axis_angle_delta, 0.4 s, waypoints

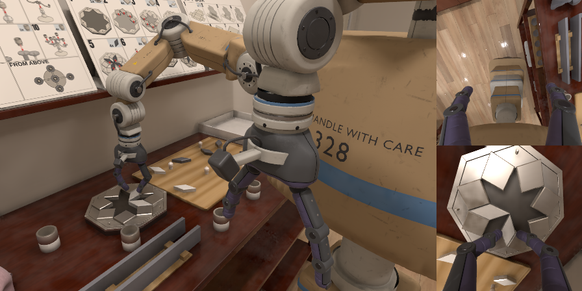R 232 -584 818, 2 -9 -100, 65 -76 8, 23, tips 0 -20 146, 0 20 147. L 284 -32 1032, 0 0 -100, 0 -100 0, 126, tips 0 75 146, 0 -74 147. Base. Camera 513 140 1276, -59 -70 -40, -77 64 1

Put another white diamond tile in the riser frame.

right position: -2.7 -2.2 0.9; rotation: -0.24 -0.13 0.96 19.6; gripper: 2.8; thumb: 0.0 -0.3 0.0; index: 0.0 0.3 0.0
left position: 0.0 0.0 0.0; rotation: 0.98 0.13 -0.12 0.1
base: 0.0 0.0 0.0
